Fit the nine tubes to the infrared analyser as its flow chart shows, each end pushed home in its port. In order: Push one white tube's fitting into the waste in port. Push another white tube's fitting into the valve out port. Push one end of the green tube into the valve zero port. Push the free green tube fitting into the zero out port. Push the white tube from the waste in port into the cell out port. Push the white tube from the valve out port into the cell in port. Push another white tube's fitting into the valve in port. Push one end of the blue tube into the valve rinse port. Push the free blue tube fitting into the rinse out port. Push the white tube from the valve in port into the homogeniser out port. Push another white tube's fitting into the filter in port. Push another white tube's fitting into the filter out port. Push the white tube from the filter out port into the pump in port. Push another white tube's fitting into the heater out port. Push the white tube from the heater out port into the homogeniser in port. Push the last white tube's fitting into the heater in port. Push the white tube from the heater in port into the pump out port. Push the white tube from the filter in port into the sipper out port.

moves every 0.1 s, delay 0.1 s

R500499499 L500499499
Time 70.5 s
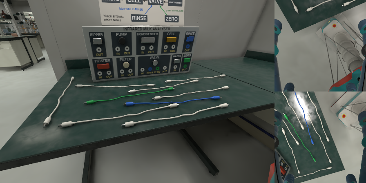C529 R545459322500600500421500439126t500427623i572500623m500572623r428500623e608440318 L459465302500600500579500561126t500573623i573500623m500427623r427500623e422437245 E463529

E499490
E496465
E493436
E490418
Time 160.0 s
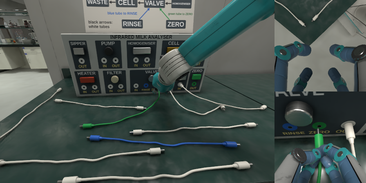C526 R525552369498565576572553456000t500498621i506500624m500508622r491500622e573468304 L421482284500600500600500508040t500527623i527500623m500473623r473500623e364444243 E495526

R500498501
R500498502
hold
R500498501
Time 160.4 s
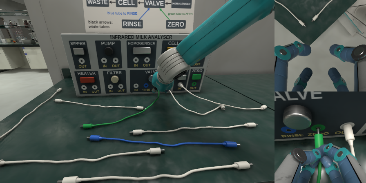C526 R525552370499565576571553455000t500498621i506500624m500508622r491500622e572468304 L421482284500600500600500508040t500527623i527500623m500473623r473500623e364444243 E495526

hold
R500498501
R500497502
R500497502
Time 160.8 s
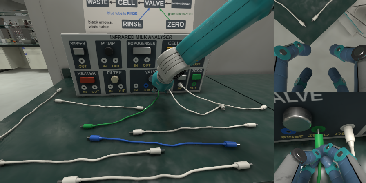C526 R525552371499565576571553455000t500498621i506500624m500508622r491500622e572468304 L421482284500600500600500508040t500527623i527500623m500473623r473500623e364444243 E495526

R500498502
R500498503
R500498503
R499498502
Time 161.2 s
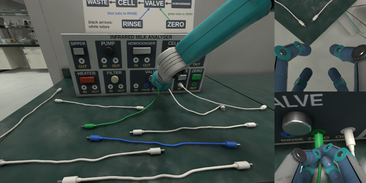C526 R525552372499565576571553455000t500498621i506500624m500508622r491500622e572469304 L421482284500600500600500508040t500527623i527500623m500473623r473500623e364444243 E495526

R500498502
R500498502
R500498503
R500499504t500521482i464500466m500468472r532500472
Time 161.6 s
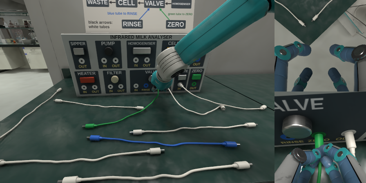C526 R525552373499565576571553455000t500499621i506500624m500508622r491500622e571469304 L421482284500600500600500508040t500527623i527500623m500473623r473500623e364445243 E495526

Rt500524479i462500461m500465467r535500467
R500499500500500500500t500526476i460500456m500463462r537500463
hold
Rt500525477
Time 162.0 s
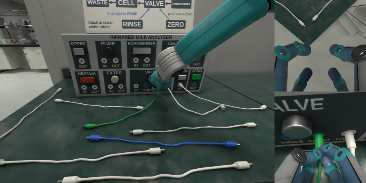C526 R525552373499566575571553454000t500499621i506500624m500508622r491500622e571469304 L421482284500600500600500508040t500527623i527500623m500473623r473500623e364445243 E495526

hold
hold
hold
hold
Rt500518484i467500468m500470473r530500473
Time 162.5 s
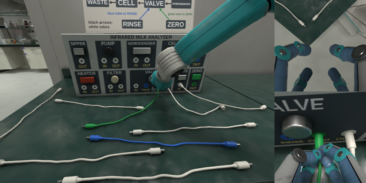C526 R525552373499566575571553454000t500499621i506500624m500508622r491500622e571469304 L421482284500600500600500508040t500527623i527500623m500473623r473500623e364445243 E495526

R500498500t500500496i488500489m500488491r512500491
Rt500485502i508500498m500506500r494500500
Rt500484503i511500500m500510501r490500501
Rm500511502r490500502
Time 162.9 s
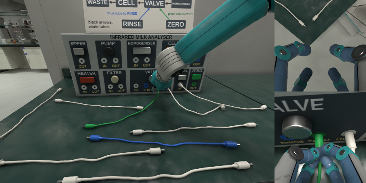C526 R525552373499566575571553454001t500495620i508500622m500509621r490500621e571469304 L421482284500600500600500508040t500527623i527500623m500473623r473500623e364444242 E495526

Rm500510502r491500502
Rm500503501r497500501
Rr500500501
Rm500498500r501500500
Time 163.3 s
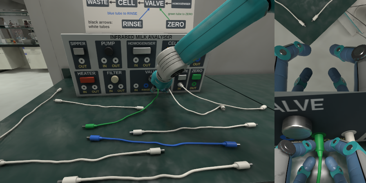C526 R525552373499566575571553454024t500482623i517500623m500520623r481500623e571469304 L421482284500600500600500508040t500527623i527500623m500473623r473500623e364444243 E495526

hold
R500496498
R500493496r501500500
R501490494
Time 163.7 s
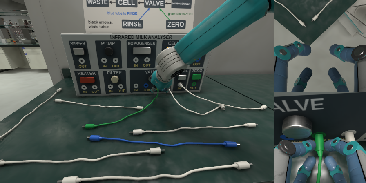C526 R525552373499566575571553454023t500482623i517500623m500518623r482500623e572469304 L421482284500600500600500508040t500527623i527500623m500473623r473500623e364444243 E495526

R501489493
R501489493
R501490494
R500493495
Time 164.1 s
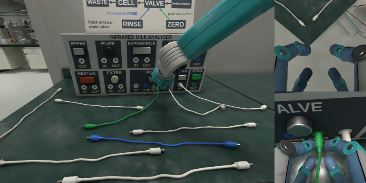C526 R526548371499566575571553454022t500482623i517500623m500518623r482500623e574465303 L421482284500600500600500508040t500527623i527500623m500473623r473500623e364444243 E495526

hold
hold
hold
hold
R498495496500497500500
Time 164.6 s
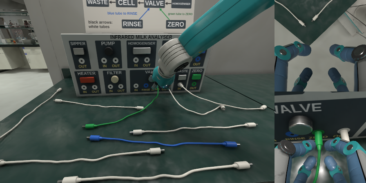C526 R526547370499566575571553454022t500482623i517500623m500518623r482500623e574464303 L421482284500600500600500508040t500527623i527500623m500473623r473500623e364444243 E495526

R495492491500493500500
R492489486500489500500
R490488482500486500500
R489488481500485500500e510486497
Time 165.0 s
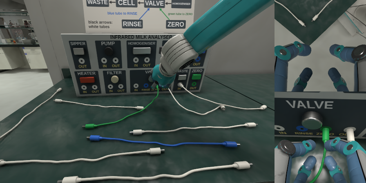C526 R523544365490566575577553464022t500482623i517500623m500518623r482500623e577461303 L421482284500600500600500508040t500527623i527500623m500473623r473500623e364444243 E495526

R487489481499484500500
R487490482499484500500 L500499499
R488492483500485500500
R487494484500485500500
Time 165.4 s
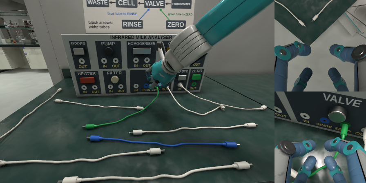C526 R516540356471566569584553485022t500482623i517500623m500518623r482500623e582456301 L421482284500600500600500508040t500527623i527500623m500473623r473500623e364445243 E495526

R485496485499484500500e510503499
R485497486499484500500e512507499
R486498487500484500500e510508499
R486499487500484499500e507507500
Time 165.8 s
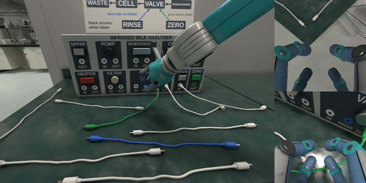C526 R509539350455567560585552505022t500482623i517500623m500518623r482500623e586458301 L421482284500600500600500508040t500527623i527500623m500473623r473500623e364445243 E495526

R484498488499485499500e504506500 Le500499500
R484499488499485500500
R486503487500484499500e499505501
R485500488500484499500
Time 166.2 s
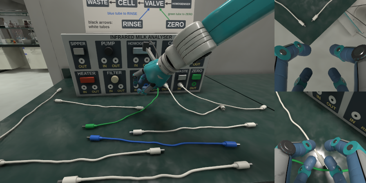C526 R503540346445568549583551522022t500482623i517500623m500518623r482500623e587460301 L421482284500600500600500508040t500527623i527500623m500473623r473500623e364445243 E495526

R485502487499485500500e494502501
R485502488499485500500 Le500504500
R484502488500484499500e486497502
R482501488500484499500
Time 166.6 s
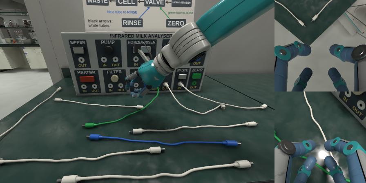C526 R496541340436569534576551541022t500482623i517500623m500518623r482500623e584459301 L421482284500600500600500508040t500527623i527500623m500473623r473500623e364445242 E495526

R481504487499485499500
R480502488500485500500
R480504487500484500500
R479505486500484499500
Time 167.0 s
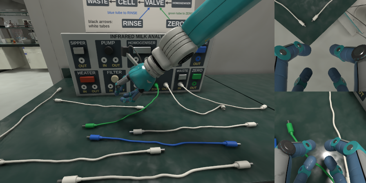C526 R487543334430569518565550557022t500482623i517500623m500518623r482500623e574456302 L421482284500600500600500508040t500527623i527500623m500473623r473500623e364444243 E495526

R477506486500485499500
R476507485499487499500
R476508485499489500500
R476511485500491500500
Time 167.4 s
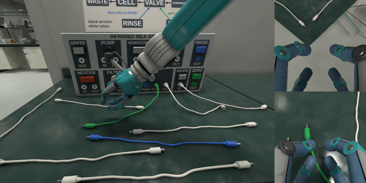C526 R475547327429570500550550571022t500482623i517500623m500518623r482500623e557457302 L421482284500600500600500508040t500527623i527500623m500473623r473500623e364444243 E495526

R477513485500494500500
R481511488500496500500
R486507492
R493502496501499500500
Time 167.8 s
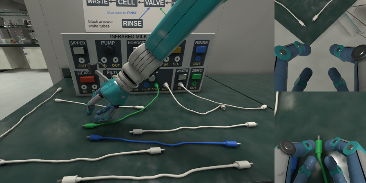C526 R467552322429570495545550574022t500482623i517500623m500518623r482500623e550462301 L421482284500600500600500508040t500527623i527500623m500473623r473500623e364444243 E495526

hold
R500498499500500500500
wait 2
R500500500
R500502500
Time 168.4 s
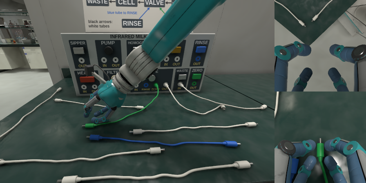C526 R466553322429570495545550574022t500482623i517500623m500518623r482500623e549463300 L421482284500600500600500508040t500527623i527500623m500473623r473500623e364444243 E495526

R501504499
R501504499
R500504499500499500500
R500504499
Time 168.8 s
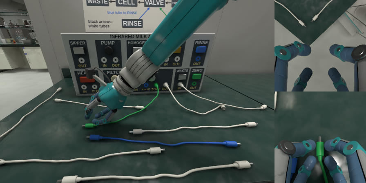C526 R466555322429570495545550574022t500482623i517500623m500518623r482500623e549465301 L421482284500600500600500508040t500527623i527500623m500473623r473500623e364444243 E495526

R500504499
R500504499
R500504499
R500504499
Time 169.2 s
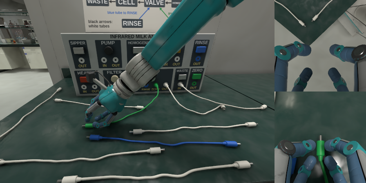C526 R466558321429570494544550574022t500482623i517500623m500518623r482500623e548468300 L421482284500600500600500508040t500527623i527500623m500473623r473500623e364444243 E495526

R500504499
R500503500
R500503500
R499503499
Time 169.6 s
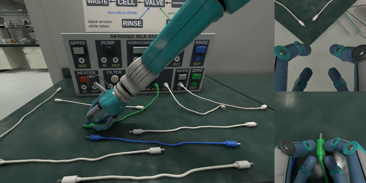C526 R466560322429570494544550574022t500482623i517500623m500518623r482500623e548469300 L421482284500600500600500508040t500527623i527500623m500473623r473500623e364444243 E495526

R499502498
R500501499
R501501500
R500502500
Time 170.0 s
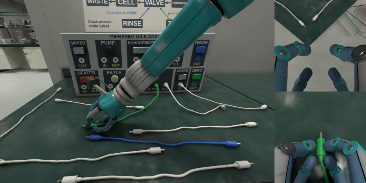C526 R466562321429570494544550574022t500482623i517500623m500517623r483500623e547471300 L421482284500600500600500508040t500527623i527500623m500473623r473500623e364444243 E495526

R500498499
Rm500503501r497500501
hold
hold
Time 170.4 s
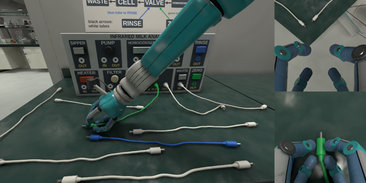C526 R466562321429570494544550574021t500482623i517500623m500517623r483500623e547471300 L421482284500600500600500508040t500527623i527500623m500473623r473500623e364444243 E495526

hold
R500499500
hold
hold
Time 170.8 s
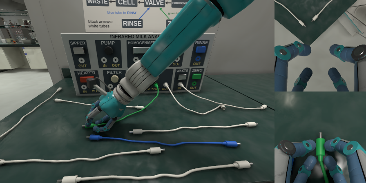C526 R466562321429570494544550574022t500482623i517500623m500517623r483500623e547471300 L421482284500600500600500508040t500527623i527500623m500473623r473500623e364444243 E495526

Rt500505500i495500500m500496501r504500501
Rm500496500r504500500
Rt500506500i495500500m500495500r505500500
Rt500506500i494500500m500494500r506500500
